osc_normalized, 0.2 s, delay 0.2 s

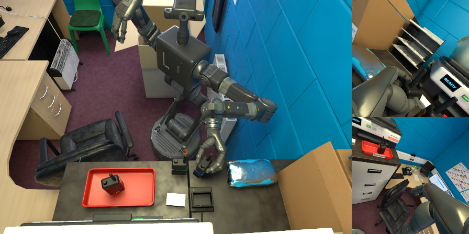R 302 11 261, 0 0 -100, 100 0 0, 96, tips 15 -12 123, 21 106 124, 4 106 125, -13 107 122, -28 104 102. L 459 533 88, 96 6 -26, 6 -100 0, 28, tips 16 -25 124, 20 -68 125, 4 -67 125, -13 -66 122, -27 -66 110. Camera 705 613 796, -39 -35 -85, -69 72 2

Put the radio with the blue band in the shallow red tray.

[0.000, 0.000, 0.000, 0.000, 0.000, 0.000, -1.00, 0.000, 0.000, 0.000, 0.000, 0.000, 0.000, 0.000, 0.000, 0.000, 0.000, 0.000, 0.000, 0.000, 0.000, 0.000, 0.000, 0.000, 0.107, 0.000, 0.000, 0.000, 0.72, 0.000, 0.000, 0.000, 0.000, 0.000, 0.000, 0.000, 0.000, 0.000, 0.000, 0.000, 0.000, 0.000, 0.000, 0.000]
